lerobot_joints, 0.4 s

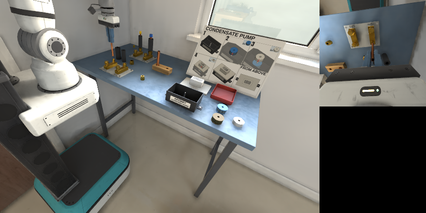R joints -9 5 131 0 44 9, 410 59 959, 0 0 -100, 0 100 0, 9. Torso joints 454. Camera -177 -624 1222, 67 36 -64, 54 -84 9
{"j1.pos": -9.4, "j2.pos": 4.5, "j3.pos": 131.0, "j4.pos": 0.3, "j5.pos": 44.5, "j6.pos": 9.3, "grip.pos": 8, "t1.pos": 454.5}

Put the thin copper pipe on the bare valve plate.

{"j1.pos": -9.3, "j2.pos": 5.4, "j3.pos": 131.2, "j4.pos": 0.4, "j5.pos": 43.7, "j6.pos": 9.1, "grip.pos": 7, "t1.pos": 454.5}
